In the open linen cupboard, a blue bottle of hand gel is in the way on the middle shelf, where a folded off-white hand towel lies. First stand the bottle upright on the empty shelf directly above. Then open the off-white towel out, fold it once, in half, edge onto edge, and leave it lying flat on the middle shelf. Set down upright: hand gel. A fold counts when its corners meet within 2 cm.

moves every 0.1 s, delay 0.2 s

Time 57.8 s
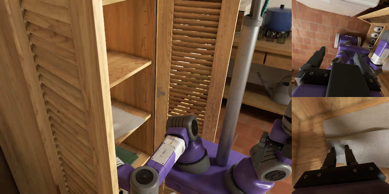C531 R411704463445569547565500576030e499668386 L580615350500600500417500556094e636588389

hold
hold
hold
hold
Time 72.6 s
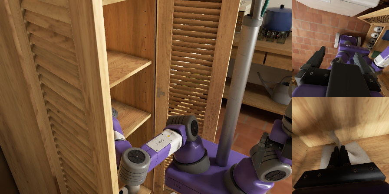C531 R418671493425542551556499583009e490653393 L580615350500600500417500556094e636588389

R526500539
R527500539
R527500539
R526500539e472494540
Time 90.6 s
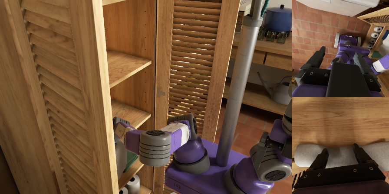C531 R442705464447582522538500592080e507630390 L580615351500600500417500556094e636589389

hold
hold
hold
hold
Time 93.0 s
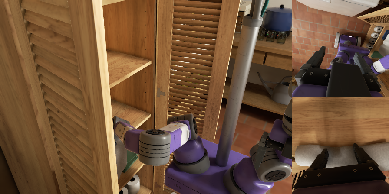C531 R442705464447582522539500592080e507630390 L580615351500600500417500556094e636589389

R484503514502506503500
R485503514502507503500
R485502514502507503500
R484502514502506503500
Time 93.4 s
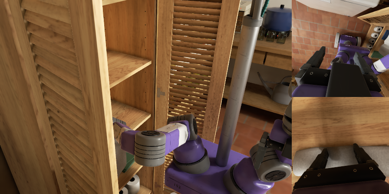C531 R436705469446579528546500589080e502632392 L580615350500600500417500556094e636589389

R483502515503505503500
R483501514503504502500
R483500514502503502500
R482500514501501502500
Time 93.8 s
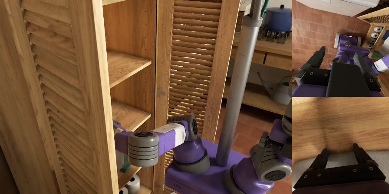C531 R429705474445576534553500585080e497634394 L580615350500600500417500556094e636589389

R483500513502501502500
R484500512502501502500
R484500512501501502500
R483500512501501502500
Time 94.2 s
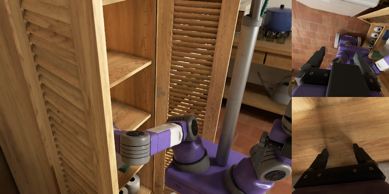C531 R422705480444574537554499584080e490636398 L580615350500600500417500556094e636589389

R483500512501501503500
R483500512501501503500
R483501512502500502500
R483502512
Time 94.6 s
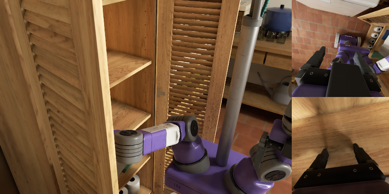C531 R415705485442572538555500583080e486638401 L580615350500600500417500556094e636589389

R483503512501500502500
R483503512
R500501500500500500500
R499501501
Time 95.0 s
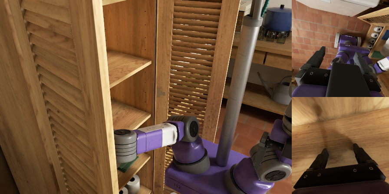C531 R409706489441570539555500583080e480641405 L580615350500600500417500556094e636589389

hold
hold
hold
hold
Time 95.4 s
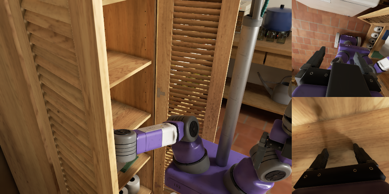C531 R409706489441570539555500583080e480641405 L580615351500600500417500556094e636589389

hold
hold
hold
hold
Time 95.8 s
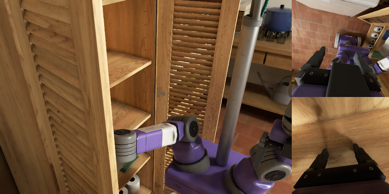C531 R409706489441570539555500583080e480641405 L580615350500600500417500556094e636589389

hold
hold
hold
hold
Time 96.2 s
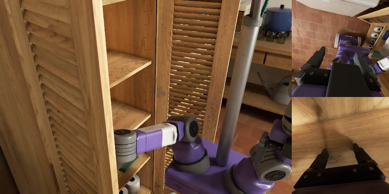C531 R409706489441570539555500583080e480641405 L580615351500600500417500556094e636589389

hold
hold
hold
hold
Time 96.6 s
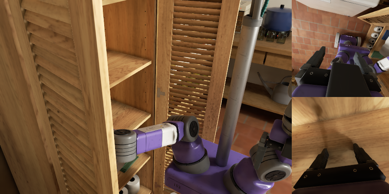C531 R409706489441570539555500583080e480641405 L580615350500600500417500556094e636589389

hold
R502488498
R506476496500501499500
R516470489499501498500
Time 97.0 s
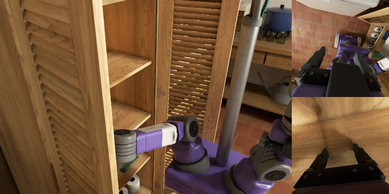C531 R409706489441570539555500583080e480641405 L580615351500600500417500556094e636589389

R525472480498501497500e530469489
R535484473497501495500e536476483
R542496468496500494500e539482480
R543501467496500494500
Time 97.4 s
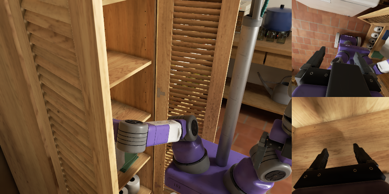C531 R420693481445574538556499583080e493626401 L580615350500600500417500556094e636589389

R541502469496501495500
R533502475497501496500
R523501483498500496500
R512501491e511502494
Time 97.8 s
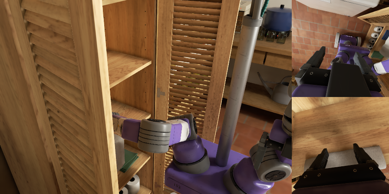C531 R437694468450579534557500582080e510621394 L580615350500600500417500556094e636588389

Re503503497
hold
hold
hold
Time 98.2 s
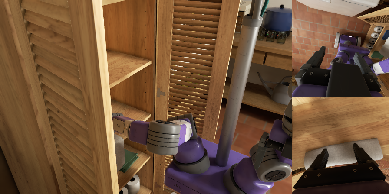C531 R440694466452581533556500583080e513621392 L580615350500600500417500556094e636588389

Re497516491
Re494533484
Re493539483
Re492541486
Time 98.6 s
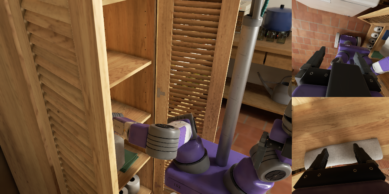C531 R440694466452581533557500583080e512628389 L580615351500600500417500556094e636588389

Re492540489
Re491541492
Re491541494
Re491539497
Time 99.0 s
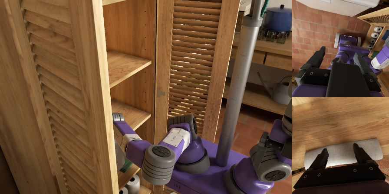C531 R440694466452581534557500582080e509646383 L580615350500600500417500556094e636589389

R500501500e492532500
Re496517500
hold
hold
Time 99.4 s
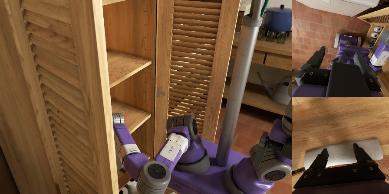C531 R440694466452581534557499582080e506658383 L580615350500600500417500556094e636589389

hold
R502506498498499497506
R504512495496499494510
R504516495496499494500
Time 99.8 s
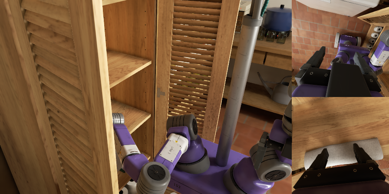C531 R440694466452581533556500583080e506659383 L580615350500600500417500556094e636588389

R503517496497499496500
R502517498498499498500
R501516500e498509501
R500510500e500509499
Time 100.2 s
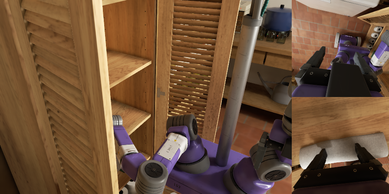C531 R441702464458586528555500584090e504658384 L580615350500600500417500556094e636588389

hold
R500501500
hold
hold
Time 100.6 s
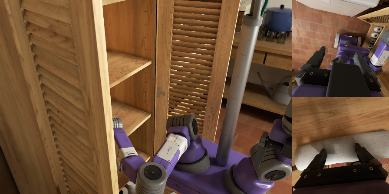C531 R442705464458586527555500584090e504660384 L580615351500600500417500556094e636588389

hold
hold
hold
hold
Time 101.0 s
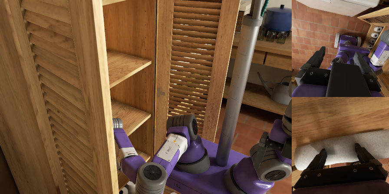C531 R442705464458586527555500584090e504660384 L580615351500600500417500556094e636588389

R500503500
R500504500
R500505500
hold
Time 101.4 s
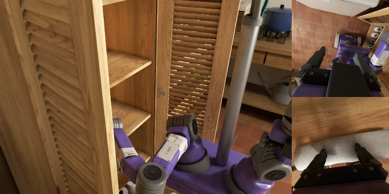C531 R442705464458586527555500584090e504661384 L580615350500600500417500556094e636588389

R500505500
hold
hold
hold
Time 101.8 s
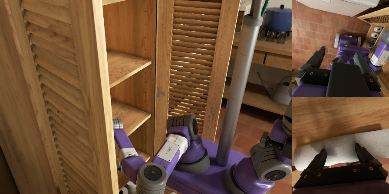C531 R442705464457586528555500584090e504661383 L580615350500600500417500556094e636588389

hold
hold
hold
R499506501
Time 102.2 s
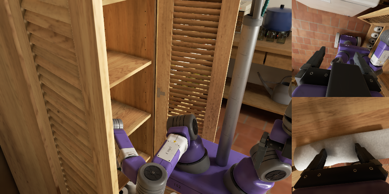C531 R442705464457586528555500584090e504661383 L580615350500600500417500556094e636588389

R496506503500501499500
R494506504500502499500
R492506506500503499500
R490506507500503499500
